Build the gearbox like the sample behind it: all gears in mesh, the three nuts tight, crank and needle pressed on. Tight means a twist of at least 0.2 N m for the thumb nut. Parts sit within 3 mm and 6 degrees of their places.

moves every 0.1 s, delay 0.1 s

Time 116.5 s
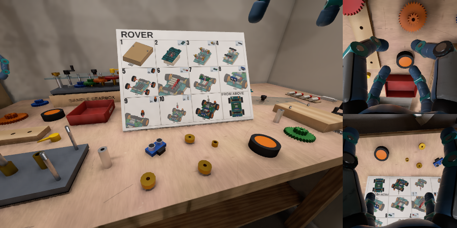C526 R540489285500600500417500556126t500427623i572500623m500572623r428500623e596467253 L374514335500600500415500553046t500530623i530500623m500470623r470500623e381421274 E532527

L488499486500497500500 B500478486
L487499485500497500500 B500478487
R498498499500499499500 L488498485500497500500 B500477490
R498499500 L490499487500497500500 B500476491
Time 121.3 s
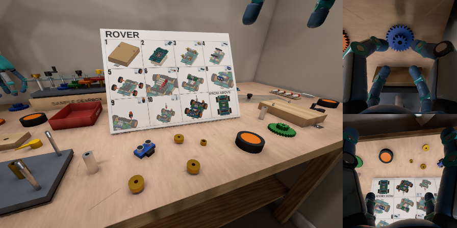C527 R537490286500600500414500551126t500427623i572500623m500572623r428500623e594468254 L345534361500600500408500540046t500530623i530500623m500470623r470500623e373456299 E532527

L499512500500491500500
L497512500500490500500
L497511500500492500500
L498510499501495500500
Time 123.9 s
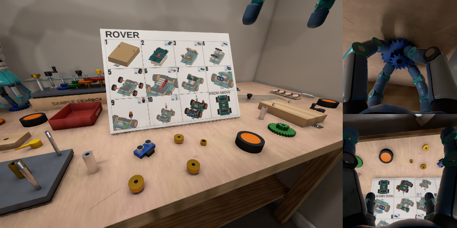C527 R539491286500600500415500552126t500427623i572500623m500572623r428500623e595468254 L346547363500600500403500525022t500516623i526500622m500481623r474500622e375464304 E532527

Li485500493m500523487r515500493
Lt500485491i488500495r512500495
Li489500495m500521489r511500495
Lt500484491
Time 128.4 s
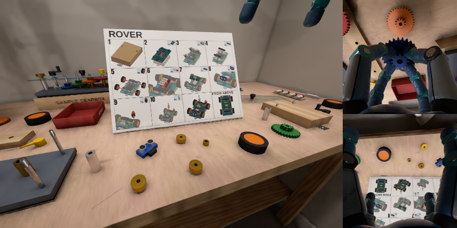C527 R536490286500600500414500550126t500427623i572500623m500572623r428500623e594467254 L362516330500600500426500567019t500516622i517500619m500483622r483500619e375427269 E532527

R498499501 L506499507500502500500i489504495r511504495 B500501511
R498499501 L507499508500502500500i489504494r511504494 B500502512
R497499500 L508499509500502500500i489504494r511504494 B500502514
R497498500500499500500 L508499509500502500500i489504494r511504494 B500503515
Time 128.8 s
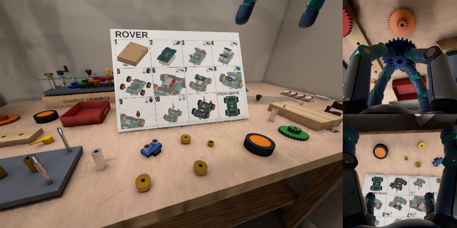C527 R535490287500600500413500549126t500427623i572500623m500572623r428500623e593467254 L365516333500600500428500569019t500516622i517500619m500483622r483500619e375427271 E532527

R497498501 L509498510500503500500i489504494r511504494 B500503516
L511498511500503500500i489504494r511504494 B500504517
R497499500 L512499512501503500500i489504494r511504494 B500505518
R497499501 L513499513501503499500i489504494r511504494 B500505518
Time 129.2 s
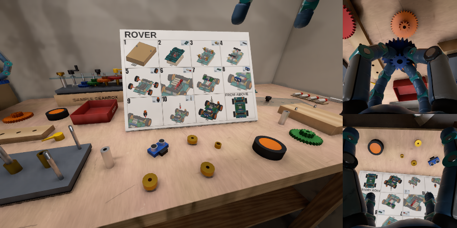C526 R535489288500600500413500549126t500427623i572500623m500572623r428500623e593466255 L370516340499600500431500573019t500516622i517500619m500483622r483500619e376428277 E532527

R497499501 L514499514500503499500i489504494r511504494 B500506519
R497498500501499500500 L515499514500504500500i489504494r511504494 B500507520
R497498500 L515499514500504500500i489504494r511504494 B500507521
R498498501 L516499514500504500500i489504494r511504494 B500508521
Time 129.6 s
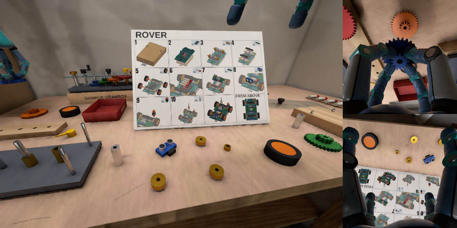C526 R534490289500600500413500549126t500427623i572500623m500572623r428500623e592466256 L377516347500600500435500576019t500516622i517500619m500483622r483500619e375431281 E532527

R498499501 L518498516500504500500i489505495r511504495 B500509522
R497499501 L519498516500504500500i489505495m500518491r511505495 B500510522
R497498500 L519498516500504500500i489505495r511505495 B499510522
R498498500 L520499516500504500500i489505494r511505494 B499511523
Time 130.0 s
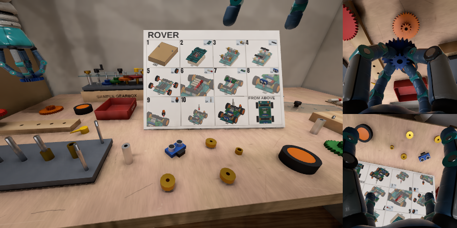C526 R534491288500600501413500549126t500427623i572500623m500572623r428500623e591467254 L386517354500600499441500581019t500516622i517500619m500483622r483500619e375437287 E532527

R497498500500499500500 L520498515501504500500i489505494r511505494 B500512525
R496499501 L520499515501505500500i489505494r511505494 B500513524
L524499517500505500500i489505495r511505495 B499514522
R499498500 L526498516500505500500i489505495r511505495 B498515523
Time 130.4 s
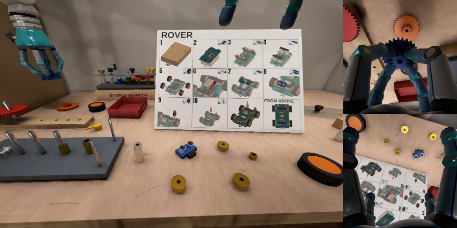C527 R532492288500600500413500549126t500427623i572500623m500572623r428500623e590468253 L394519360500600500447500585019t500516622i517500619m500483622r483500619e375444293 E532527

R498497499 L524498514500505500500i489505495r511505495 B499516525
R496498500 L521498513500505500500i489505494r511505494 B499516527
R497500502 L522499515500505499500i489505494r511505494 B498518523
R499499501 L527499515500505500500i489505494r511505494 B498518524
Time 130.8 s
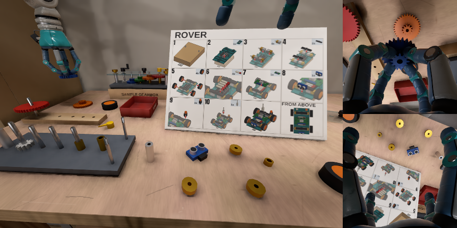C527 R531493290500600500412500548126t500427623i572500623m500572623r428500623e589469255 L405519367500600500453500588019t500516622i517500619m500483622r483500619e376454301 E532527

R497498499 L525498512501505500500i489505495r511505495 B499519526
L524498513501505500500i489505495r511505495 B498520523
R499499501 L526499514500505500500i489505495r511505495e515514520 B498522521
R500498500 L528498512500505500500i489505494r511505494 B498522525
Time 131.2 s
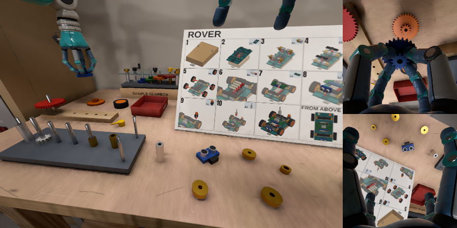C527 R531493290500600500412500548126t500427623i572500623m500572623r428500623e588469256 L416519374500600500460500591019t500516622i517500619m500483622r483500619e380463310 E532527

R496498500 L523497510500504500500i489505494m500517491r511505494 B498523522
L525499510500505500500i489505494r511505494 B498524521
L524499510500505500500i489505494r511505494 B497525523
R498498500 L524499509500505500500i489505494r511505494 B497526520
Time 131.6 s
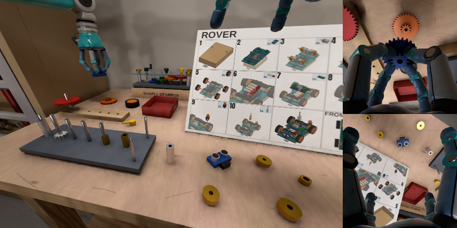C527 R530491290500600500413500549126t500427623i572500623m500572623r428500623e587467255 L427517379500600500467500594019t500516622i516500619m500483622r483500619e388467318 E532527

L524498508501504500500i489505495r511505495 B497527524
R496499500 L520498507501503500500i489505495r511505495 B497528521
R499499500500501500500 L524499507500504500500i489506495r511505495 B497529519
R499498499 L523498507500505500500i489506494r511506494 B497530520
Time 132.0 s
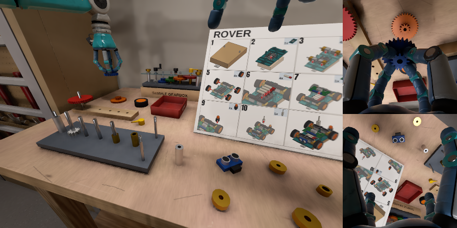C527 R529491291500600500413500549126t500427623i572500623m500572623r428500623e586466255 L438517384500600500473500596019t500516622i517500619m500483622r483500619e395470325 E532527

L522499506500504500500i489506494r511506494 B497531517
R499499500 L522499506500504500500i489506494r511506494 B497532517
L520498505500504500500i489506495r511506495 B497533515
R499499499500501500500 L520498504500504500500i489506495m500517492r511506495 B496534514
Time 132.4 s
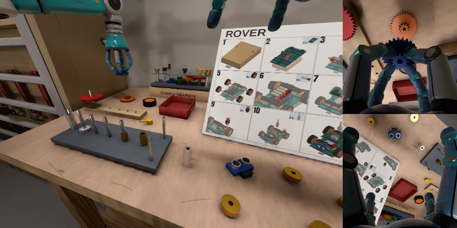C527 R529491291500600500413500550126t500427623i572500623m500572623r428500623e586466256 L448517387500600500480500598019t500516622i516500619m500483622r483500619e404472330 E532527

L519498504501503500500i489506495r511506495 B496534514
R498498499 L515498503501503500500i489506494r511506494 B496535517
R497498501 L511499502500502499500i489506494r511506494 B496535513
R500499500 L515499502500503500500i489506494r511506494 B496536511
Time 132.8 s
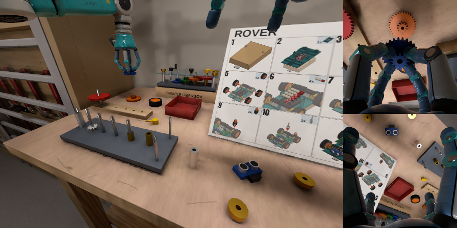C527 R526490290500600500413500550126t500427623i572500623m500572623r428500623e584465255 L452516387500600500484500599019t500516622i517500619m500483622r483500619e408472330 E532527

L514498502500503500500i489506494r511506494 B496537511
R500499499500501500500 L513498502i489506494r511506494 B496537508
L512499502500502500500i489506494r511506494 B496538508
L510498501i489506494r511506494 B495538507
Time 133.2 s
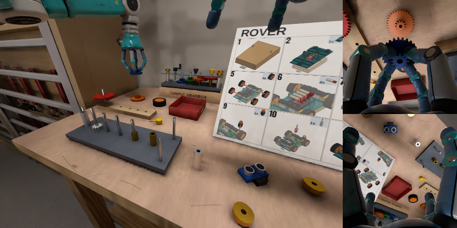C527 R527490290500600500414500551126t500427623i572500623m500572623r428500623e584465255 L458517388500600500487500599019t500516622i516500619m500483622r483500619e414473332 E532527

R500498498500501500500 L508498500501502500500i489506494r511506494 B495539504
L508498500i489506495m500516492r511506495 B495539506
L503499500500501500500i489506495r511506495 B495539505
L503499500i489506495r511506495
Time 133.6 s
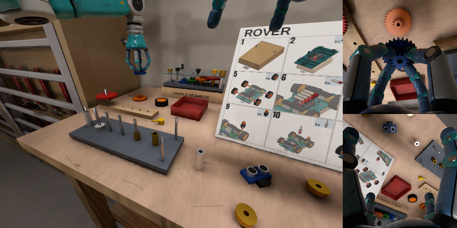C527 R527490289500600500414500552126t500427623i572500623m500572623r428500623e584465255 L463516389500600500490500599019t500516622i517500619m500483622r483500619e418473333 E532527

R500499499 Li489506494r511506494
R500499498 L502498499i489506494r511506494
R500498498500501499500 L502498499500501500500i489506494r511506494
R501498499 L503498500i489506494r511506494
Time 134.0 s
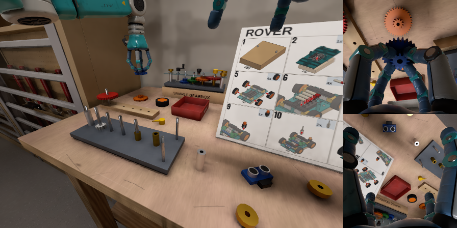C527 R527490289500600500415500552126t500427623i572500623m500572623r428500623e584465255 L464516389500600500490500600019t500516622i516500619m500483622r483500619e419473333 E532527

Li489507495r511507495
R500499499 Li489507495r511507495
Li489507494r511507494
Li489507494r511507494
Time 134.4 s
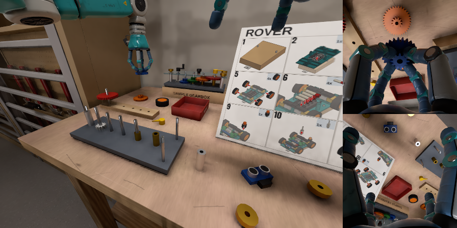C527 R527490289500600500415500553126t500427623i572500623m500572623r428500623e584465255 L465516389500600500491500600019t500516622i517500620m500483622r483500620e420473333 E532527

Li489507494r511507494
Li489507494r511507494
L499498498i489507494r511507494 B500500500
L499499496500502500500i489507494r511507494
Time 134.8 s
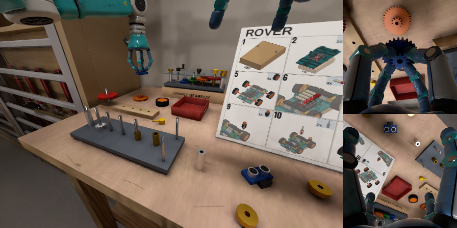C527 R528490289500600500415500552126t500427623i572500623m500572623r428500623e584465255 L464516389500600500491500600019t500516622i516500619m500483622r484500619e420473333 E532527

L503501493500505500500i490507494r511507494
R495498499500499500500 L492499483500507500500i490507494m500515492r511507494
R495497497 L492497475500511500500i490507494r511507494
R501499499500500500500 L500500474500515500500i490507495r511507494
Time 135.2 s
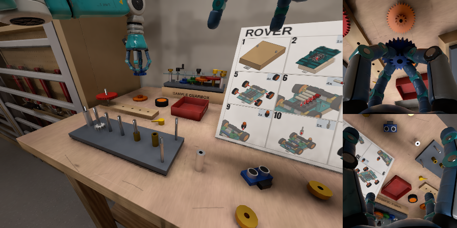C527 R526490289500600500414500552126t500427623i572500623m500572623r428500623e584465255 L463517384499600500499500600019t500516622i517500619m500483622r484500619e416473332 E532527

R503499501500501500500 L502501474500517500500t500482489i490507495r511507494
L498499470500518499500i490507495r511507494
L496497467500518499500i490507495r511507494
L498498468499518500500i490507495r511507494
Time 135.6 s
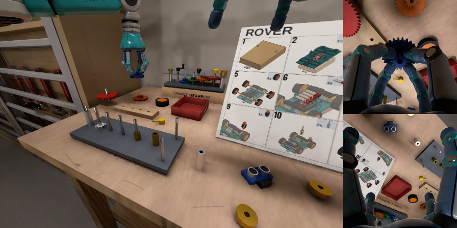C527 R527490289500600500415500552126t500427623i572500623m500572623r428500623e584465255 L463517372500600501525499597019t500515622i517500619m500483622r484500619e406473329 E532527

R501500499 L500499469499518500500i490507495r511507494
L498500469499517500500i490507495r511507494
L496498468500517500500i490507495r511507494
L496498468500517500500i490507495r511507494
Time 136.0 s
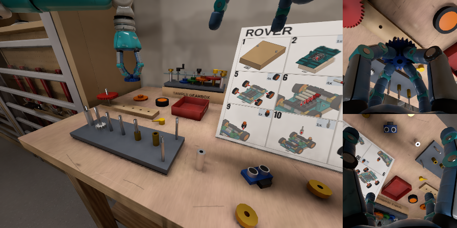C527 R527490289500600500415500552126t500427623i572500623m500572623r428500623e584465255 L462518358500600500550500587019t500515622i517500619m500483622r484500619e399472326 E532527

L497499468499517500500i490507495r511507494
L497499469499518500500i490507495r511507494
L496499469500518500500i490507495r511507494
L497500468500517500500i490507495r511507494
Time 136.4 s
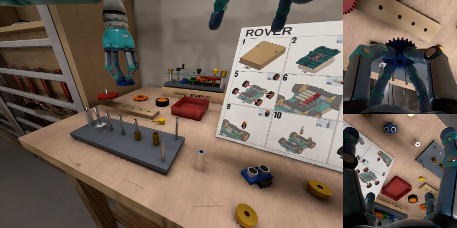C527 R527490289500600500415500552126t500427623i572500623m500572623r428500623e584465255 L461518345500600500571500570019t500515622i517500619m500483622r484500619e393470322 E532527

L497500469500517500500i490508495r511507494
L496500470500517500500i490508495r511507494
L496500470499517500500i490508495r511508494
L496501471499516500500i490508495r511508494
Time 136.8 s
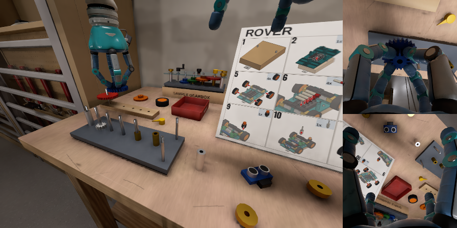C527 R527490289500600500415500552126t500427623i572500623m500572623r428500623e584465255 L460519332500600501587500549019t500515622i517500619m500483622r484500619e389468319 E532527

L496502473500514500500i490508495r511508494
L496502477500511500500i490508495r511508494
L497502482500507500500i490508495r511508494
L497503485i490508495r511508494
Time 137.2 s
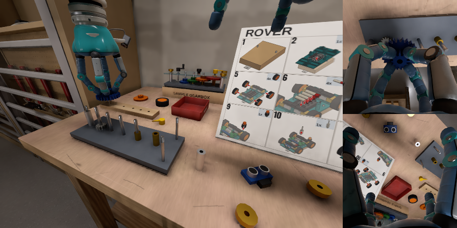C527 R527490289500600500415500552126t500427623i572500623m500572623r428500623e584465255 L458520321500600501595500532019t500515622i517500619m500483622r484500619e386467317 E532527

L496504489499501500500i490508495r511508494
L496504493i490508495r511508494
L497505496i490508496m500515493r511508495
L498506498i490508496r511508495
